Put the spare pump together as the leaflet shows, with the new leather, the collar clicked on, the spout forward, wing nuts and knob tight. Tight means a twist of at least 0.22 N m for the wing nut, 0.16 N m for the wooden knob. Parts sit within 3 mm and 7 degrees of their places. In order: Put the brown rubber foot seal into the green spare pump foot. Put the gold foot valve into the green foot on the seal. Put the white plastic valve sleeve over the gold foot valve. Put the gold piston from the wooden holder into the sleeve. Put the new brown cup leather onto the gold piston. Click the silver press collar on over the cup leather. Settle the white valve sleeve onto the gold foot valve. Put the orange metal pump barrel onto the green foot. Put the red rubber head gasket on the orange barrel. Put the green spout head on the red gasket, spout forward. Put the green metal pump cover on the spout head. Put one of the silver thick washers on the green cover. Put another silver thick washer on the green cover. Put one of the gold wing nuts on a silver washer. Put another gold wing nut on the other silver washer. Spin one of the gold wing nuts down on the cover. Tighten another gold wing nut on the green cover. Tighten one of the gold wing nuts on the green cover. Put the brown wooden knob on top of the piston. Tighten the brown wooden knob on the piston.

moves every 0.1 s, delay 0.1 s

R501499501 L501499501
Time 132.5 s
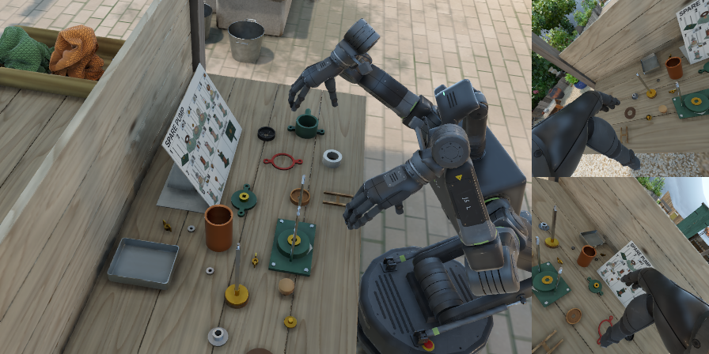C545 R547719536500600499402500480096t515488623i521606624m504606625r487607622l472604602e582724597 L571709430500600501598500519096t515512623i521394624m504394625r487393622l472396602e633721404

R502496501 L502496501
R503491501e504491501 L503490501e501493501
R504484501500500501500e508483503 L504483502500500501500e503487502
R505477502e511476504 L505477502e504481503
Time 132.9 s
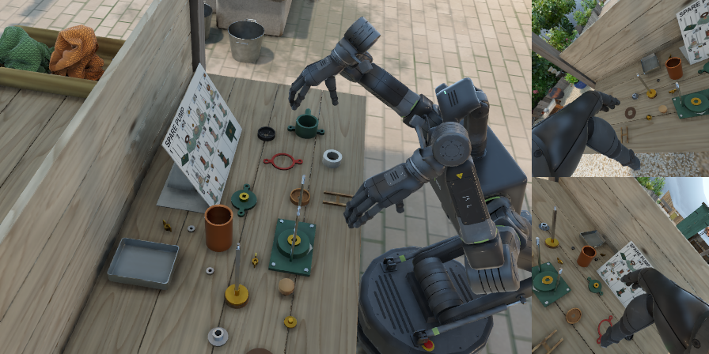C545 R547717536500600499402500480096t515488623i521606624m504606625r487607622l472604602e582722597 L571707430500600501598499519096t515512623i521394624m504394625r487393622l472396602e633720405

R504475502e511474502 L504476501499500501500e502479505
R501470501499500501500e512470500 L502470501e501475508
R501471500e511471499 L501471501e499476509
R500474500e510473499 L500474501e500477508
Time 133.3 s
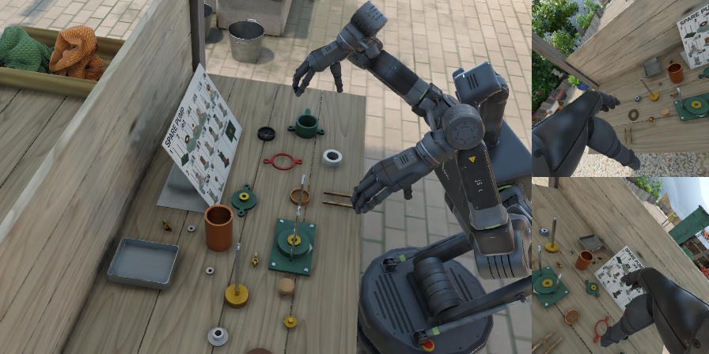C545 R549706536499600499402499480096t515488623i521606624m504606625r487607622l472604602e587711598 L573696431499600501598501519096t515512623i521394624m504394625r487393622l472396602e635711407

R501479501e508476500 L500479500e501481505
R500478501e508476499 L501477500e501480506
R501479501500500500500e507477500 L501479501e501481505
R501477500e508475499 L501477501e501479506
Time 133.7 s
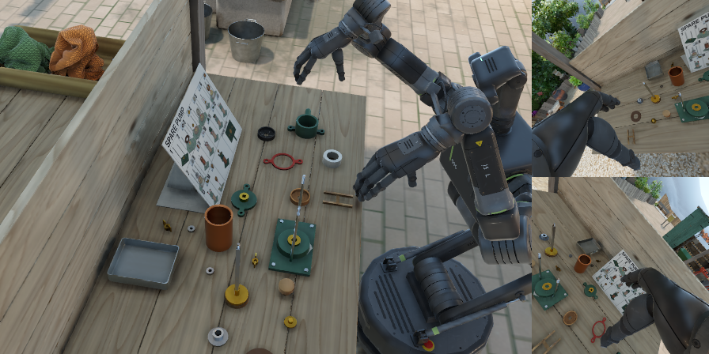C545 R549695536499600499402499480096t515488623i521606624m504606625r487607622l472604602e592698598 L573685431499600501598501519096t515512623i521394624m504394625r487393622l472396602e635700410

R501479500e507476499 L500479501e501480505
R500478500e507476499 L500478501e501480506
R500479501e506477499 L500479500e501480505
R500479501e506477499 L500478500e501480505
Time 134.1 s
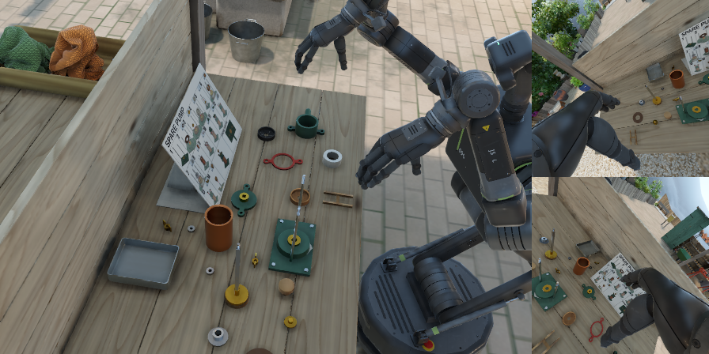C545 R549688536499600499402499480096t515488623i521606624m504606625r487607622l472604602e594690598 L572678431499600501598501519096t515512623i521394624m504394625r487393622l472396602e635693412

R500478501500500500500e506476499 L500478500500500500500e500480506
R500479501e506476498 L500479501e499480506
R500479500e505477498 L500479501e500481506
R500481500500500500500e504479499 L500481501500500500500e500482505
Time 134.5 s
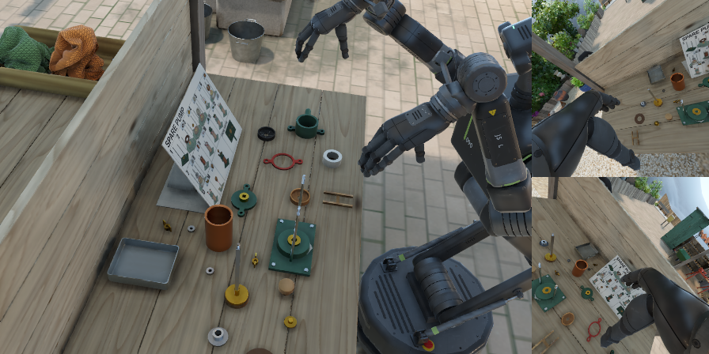C545 R548680536500600499402499480096t515488623i521606624m504606625r487607622l472604602e597680598 L572669431499600501598501519096t515512623i521394624m504394625r487393622l472396602e636685414

R499481500e504479499 L499481500e500481504
R499483501e504479501 L499483501e500483502
R500489501500500500500e503484502 L500488501500500500500e500487501
R500495501e501492501 L500495501
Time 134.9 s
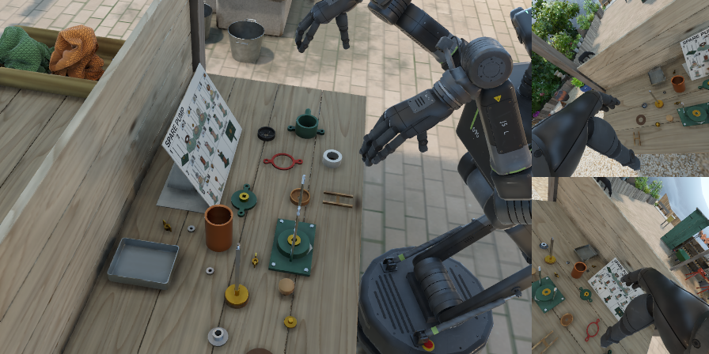C545 R547673536500600499402500480096t515488623i521606624m504606625r487607622l472604602e599672598 L571662431500600501598500519096t515512623i521394624m504394625r487393622l472396602e636678416

hold
hold
hold
L502497501500500500500
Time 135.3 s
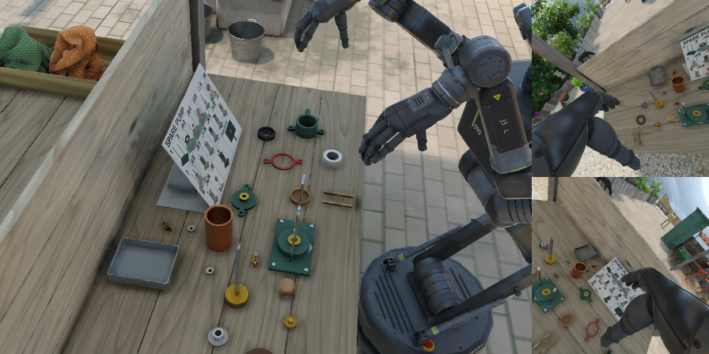C545 R547673536500600499402500480096t515488623i521606624m504606625r487607622l472604602e599670598 L571662430500600501598500519096t515512623i521394624m504394625r487393622l472396602e636677415

hold
B501502497
B506510487
B513522472
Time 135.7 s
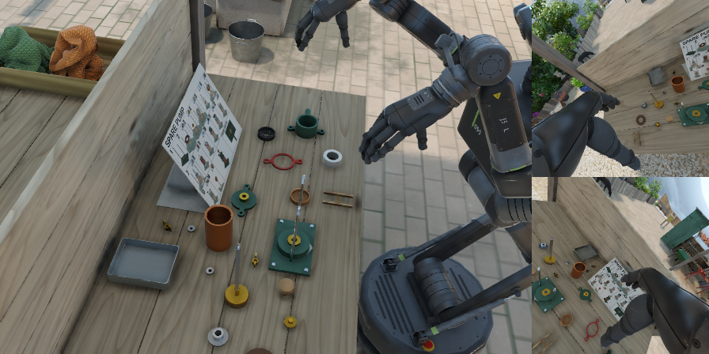C545 R547672538500600499402499481096t515488623i521606624m504606625r487607622l472604602e600670598 L570662432500600501598500518096t515512623i521394624m504394625r487393622l472396602e634676415

R499500496 L499501496 B521535456
B527544443
B531549436
B532550434
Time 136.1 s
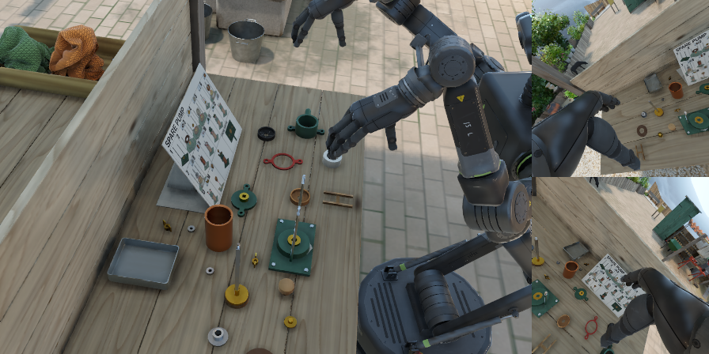C545 R543672538500600499400500497096t515488623i521606624m504606625r487607622l472604602e604670591 L549662430500600501600500502096t515512623i521394624m504394625r487393622l472396602e610677405

B530548437
B526542445
B520532458
B512520473
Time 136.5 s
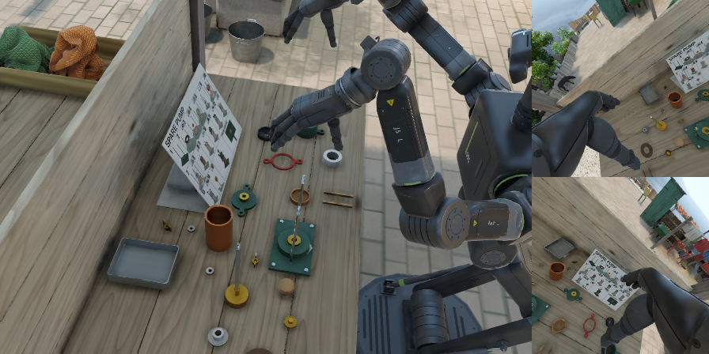C545 R539673541500600499401500512096t515488623i521606624m504606625r487607622l472604602e608670585 L528663433501600501599499487096t515512623i521394624m504394625r487393622l472396602e589676400

hold
hold
hold
hold
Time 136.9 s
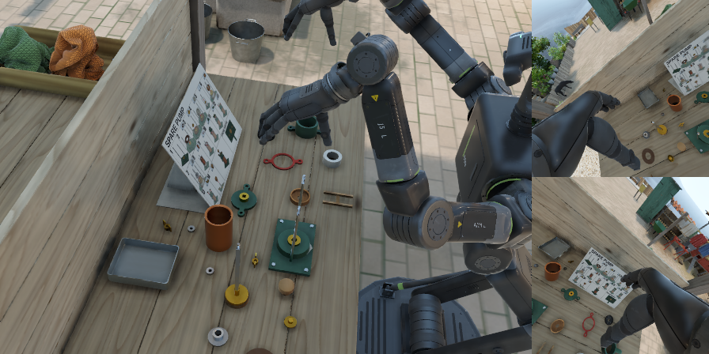C545 R540672544499600499401499515096t515488623i521606624m504606625r487607622l472604602e610670584 L526661436500600501599500484096t515512623i521394624m504394625r487393622l472396602e581676399

hold
hold
hold
hold
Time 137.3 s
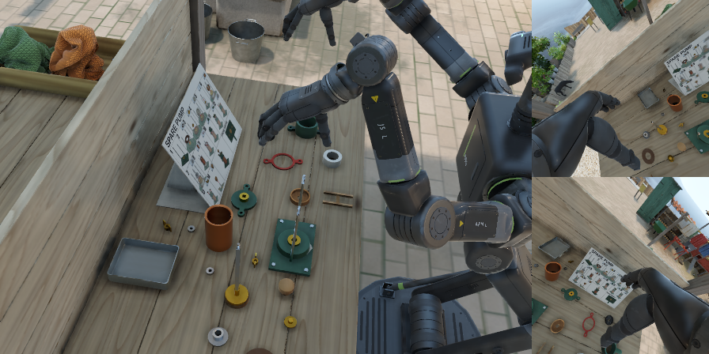C545 R539673542500600499401500515096t515488623i521606624m504606625r487607622l472604602e609670583 L525662435501600501599500484096t515512623i521394624m504394625r487393622l472396602e581676399

hold
hold
hold
R500500499
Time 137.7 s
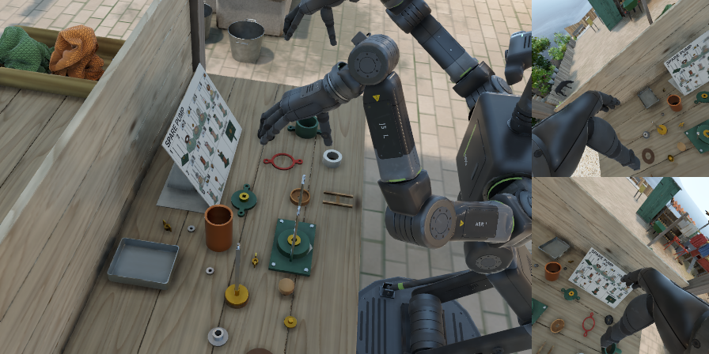C545 R539672543499600499401500515096t515488623i521606624m504606625r487607622l472604602e609670583 L526662435500600501599500484096t515512623i521394624m504394625r487393622l472396602e581676399

R500500497498500500500
R500501494495500501500
R500501489491499501500e501502503
R499502485487499502500e501504505
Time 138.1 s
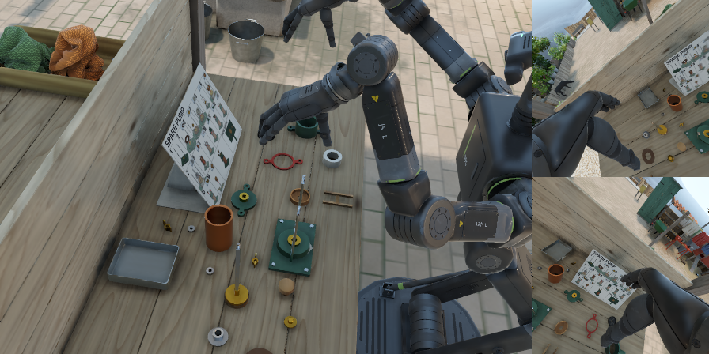C545 R539673540499600493401500514096t515488623i521606624m504606625r487607622l472604602e609671584 L525662435500600501599500484096t515512623i521394624m504394625r487393622l472396602e581676399

R499502481483499502500e500506506
R500502476479500501500e500509507
R501501472476500499500e501508507
R503498469472501498500e502510509
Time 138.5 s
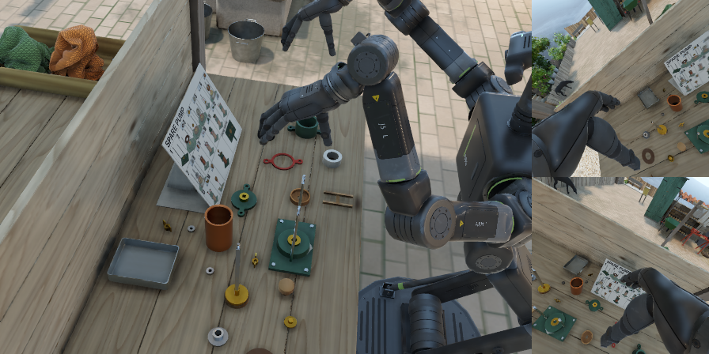C545 R538674531498595470401502514096t515488623i521606624m504606625r487607622l472604602e609673586 L525662435500600501599500484096t515512623i521394624m504394625r487393622l472396602e581676399

R506494466467501497500e502512511
R509490465463502494500e502515512
R512484466459502490500e503514512
R514478469456503486500e504516513
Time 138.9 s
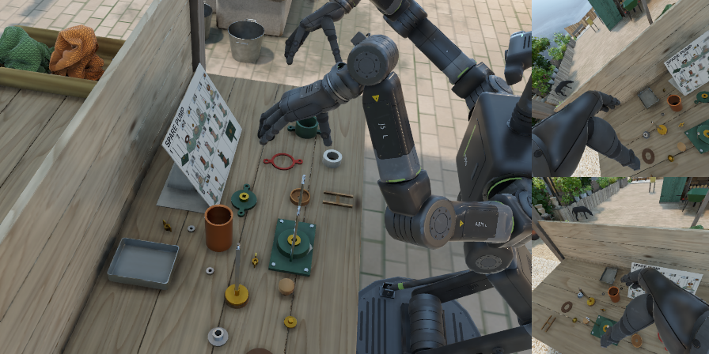C545 R541669513504566425402518511096t515488623i521606624m504606625r487607622l472604602e610678591 L525662435500600501599500484096t515512623i521394624m504394625r487393622l472396602e581676399

R515472473453504482500e505517514
R515466480451504478500e506517514
R515461488448503473500e508517515
R513458499445502468500e508519515
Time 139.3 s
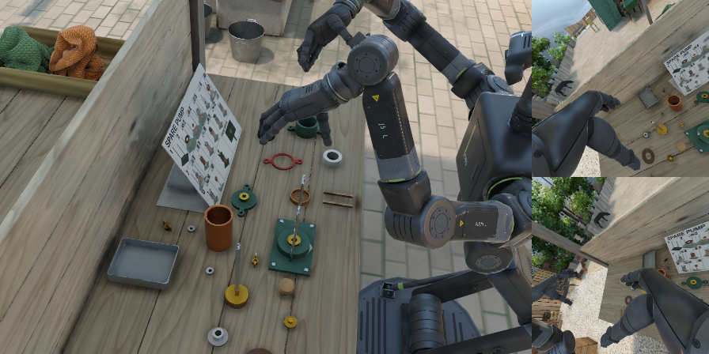C545 R546656504510512401411545497096t515488623i521606624m504606625r487607622l472604602e612683595 L525662435500600501599500484096t515512623i521394624m504394625r487393622l472396602e581676399

R508457510444501463500e509520515
R503459521443499459500e507522513
R497463532443497457500e509521513
R491471541443496455500e510521513
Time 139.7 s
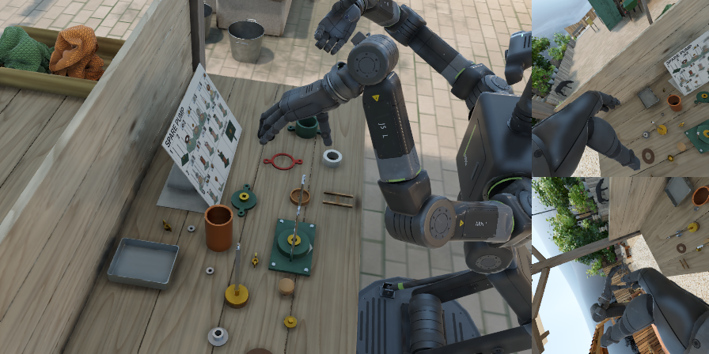C545 R548636510493437423443566451096t515488623i521606624m504606625r487607622l472604602e615691601 L525662435500600501599500484096t515512623i521394624m504394625r487393622l472396602e581676399

R486481547443494455500e510521512
R482492549445493456500
R478504550447493457500
R478514547450494459500
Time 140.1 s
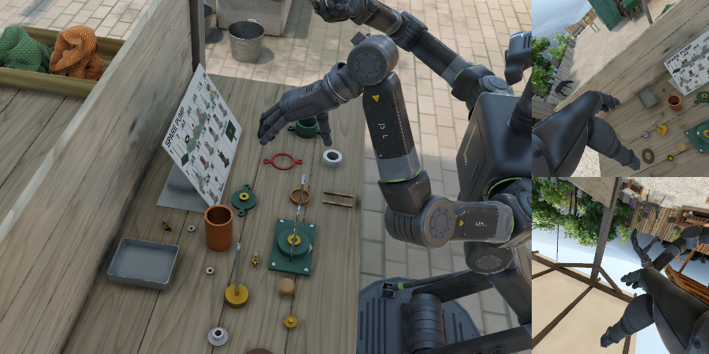C545 R537630534441420488487524404096t515488623i521606624m504606625r487607622l472604602e621700607 L525662435500600501599500484096t515512623i521394624m504394625r487393622l472396602e581676399

R479525541453494460500
R481534535457494462500e506520505
R484542528460495462500e505521504
R488549522464495462500e505519503
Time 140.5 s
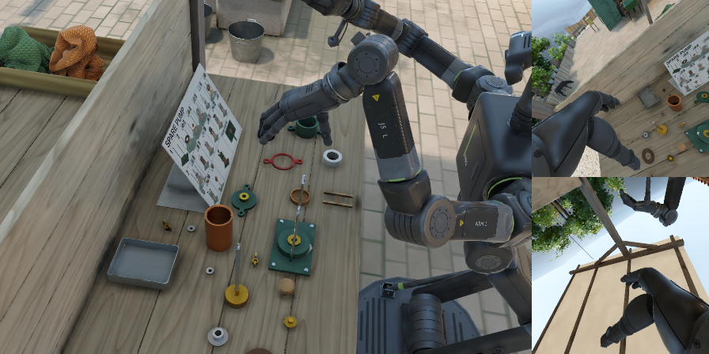C545 R527645551407468518493468406096t515488623i521606624m504606625r487607622l472604602e623708609 L525662436500600501599500484096t515512623i521394624m504394625r487393622l472396602e581676399

R493553517467496462500e504518502
R498557513470496462500e506517503
R504560510474497462500e507515503
R510560510478498463500e508513503
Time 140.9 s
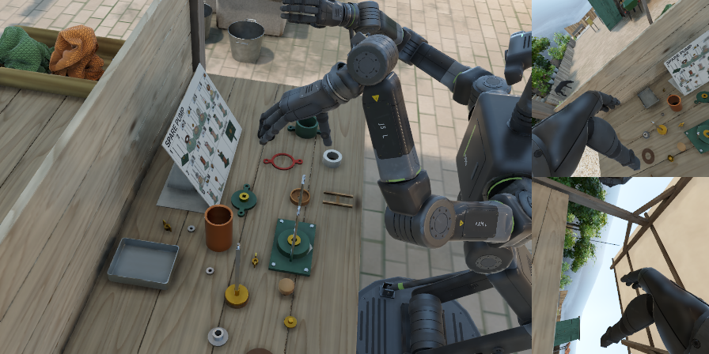C545 R525672557405528514471440425096t515488623i521606624m504606625r487607622l472604602e626714610 L525662435500600501599500484096t515512623i521394624m504394625r487393622l472396602e581676399

R515560511482499463500e510512504
R520559513486499463500e512510505
R525555515491499465500e514509506
R529552517494498467500e513508505
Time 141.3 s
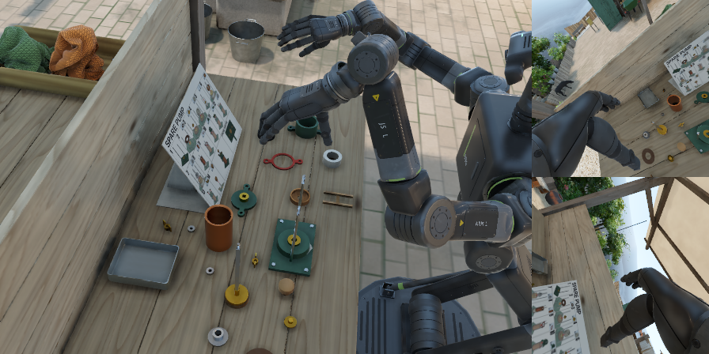C545 R532695561427569504446446436096t515488623i521606624m504606625r487607622l472604602e629718612 L525662436500600501599500484096t515512623i521394624m504394625r487393622l472396602e581676399

R532547518496497469500e513508505
R534540519498495472500e513506505
R535534518499494475500e514505505
R533526517499494479500e512503504
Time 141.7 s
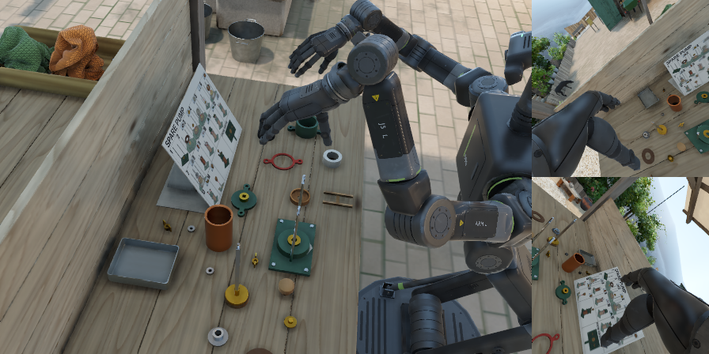C545 R548717569465594497431472433096t515488623i521606624m504606625r487607622l472604602e637722615 L525662436500600501599500484096t515512623i521394624m504394625r487393622l472396602e581676399

R531520515499494482500e510502503
R528516513500493485500e509502503
R525512510500494487500e507501502
R521508508500495490500e506500502
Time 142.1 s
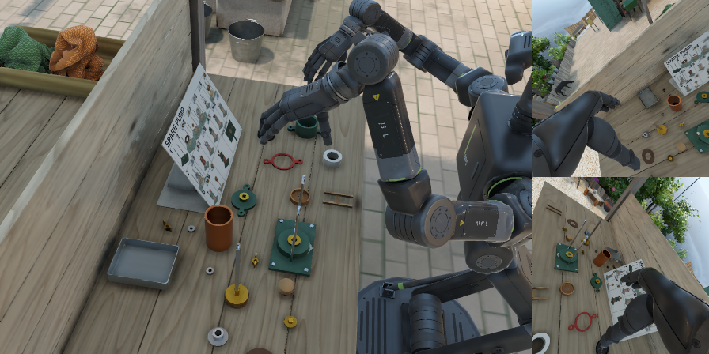C545 R559724574485599494432485428096t515488623i521606624m504606625r487607622l472604602e640723616 L526662436500600501599500484096t515512623i521394624m504394625r487393622l472396602e581676399

R516505506499496493500e504500501
R511503504499497495500
R507501502500498497500
hold
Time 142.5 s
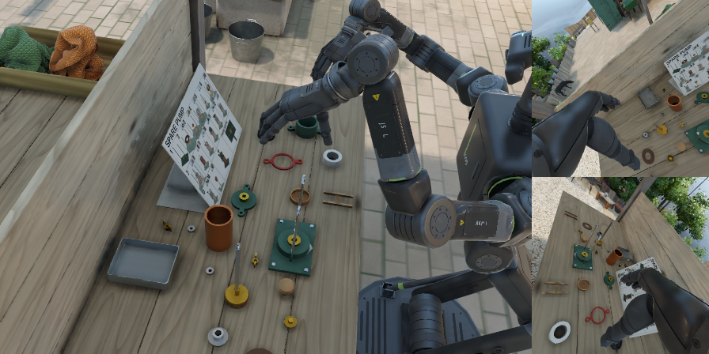C545 R565726577494600492435490425096t515488623i521606624m504606625r487607622l472604602e643723617 L526662436500600501599500484096t515512623i521394624m504394625r487393622l472396602e581676399

hold
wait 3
R502498498
R502497498
hold
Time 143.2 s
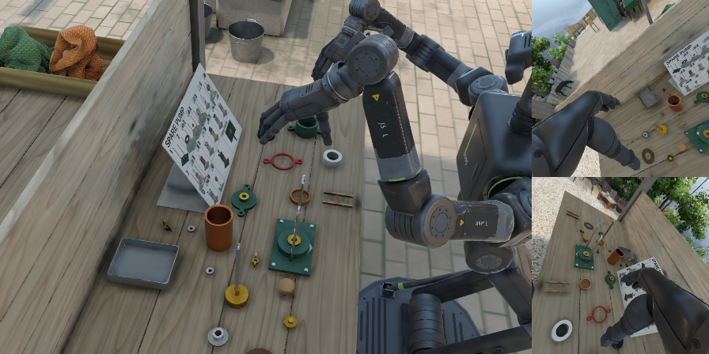C545 R566726577495600493435491424096t515488623i521606624m504606625r487607622l472604602e643723617 L525662436500600501599500484096t515512623i521394624m504394625r487393622l472396602e581676399

hold
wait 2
R501499499 Li499500500m500508500r500503501
Li497500500m500530494r500525500l501510505
Li495500500m501553474r501555484l504540505
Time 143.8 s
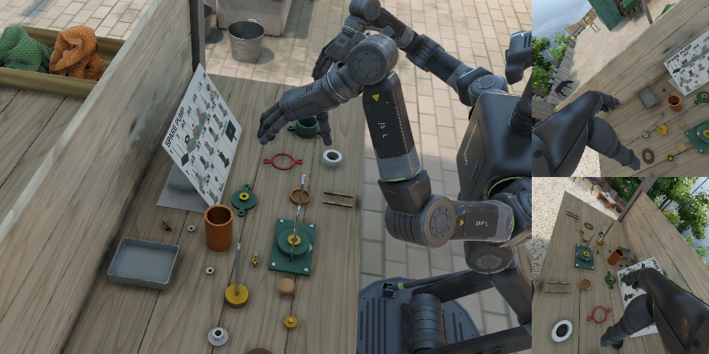C545 R566726577495600493435491424096t515488623i521606624m504606625r487607622l472604602e643723617 L525662436500600501599500484096t515512623i520394624m504399625r487396622l472396602e581676399

Li495500500m502550454r502558458l507562483
Lm502529458r502537446l506551456
Lm501509476r501512463l503523457
Lr501501485l500502475
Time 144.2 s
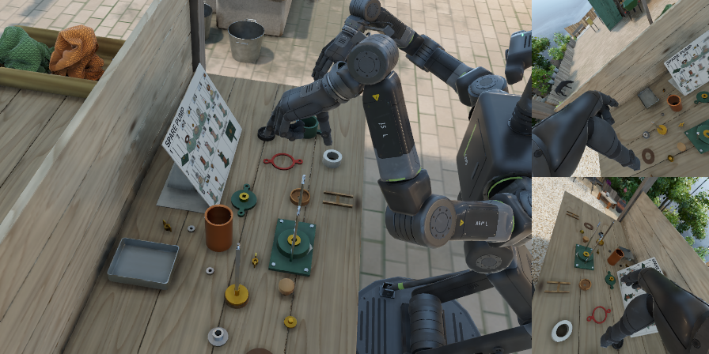C545 R566726577495600493435491424096t515488623i521606624m504606625r487607622l472604602e643723617 L525662436500600501599500484072t515512623i515395624m506456579r489460574l479462575e581676399

Lm500500498l500499494
Lr500500499l501500498
Lr500500499l501500498
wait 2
L501510494500497500500t500495502i500511502e502507490
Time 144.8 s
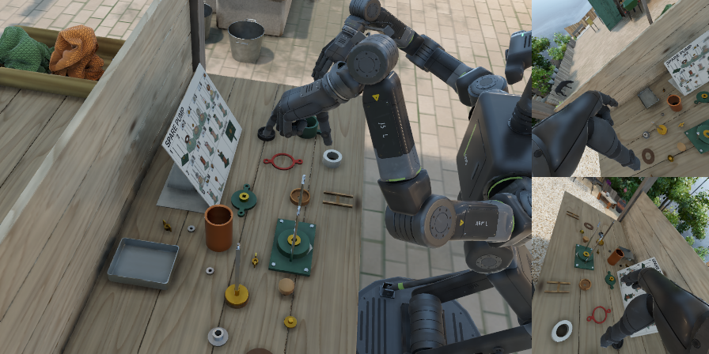C545 R566726577495600493435491424096t515488623i521606624m504606625r487607622l472604602e643723617 L525662436500600501599500484072t515512623i515395624m506456575r490460566l479461560e581676399

L499523489500494500500t500489502i500517500e505513478
L497536484500490500500t500489501i500515496e509519468
L497542481500489500500t500489500i500511489e513516465
L497548479500488499500t500491495i501511484e517518463
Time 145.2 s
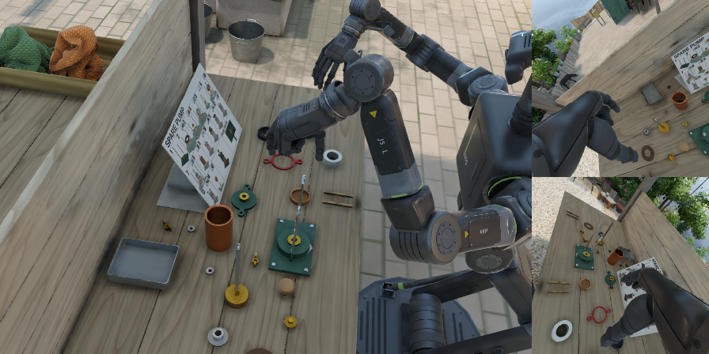C545 R566726577495600493435491424096t515488623i521606624m504606625r487607622l472604602e643723617 L524673432500600501600500494052t515501625i515413622m506456575r490460566l479461560e583680392

L497550479501488499500t500490490i501511488e516520467
L497551480501488500500t500488483i501509493
L496551480500488500500t500490486i500503498
L496551480500488499500t500491493
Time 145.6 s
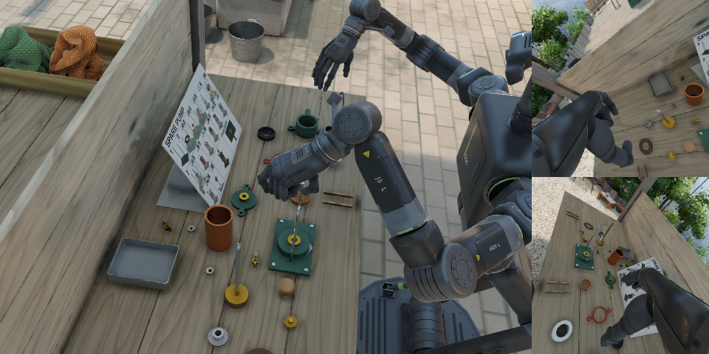C545 R566726577495600493435491424096t515488623i521606624m504606625r487607622l472604602e643723617 L523696423500600501599499513028t516485609i516427607m506456575r490460566l479461560e590692377

L496550480500488499500t500497501i501506499m500500499r500500499l500499499
L497551480500487499500t500499499i500502500r500499500
L497551481500487500500t500498498i500501500e512519485
L498551482501486500500t501491496i501505498m500500498r500500498l500500498
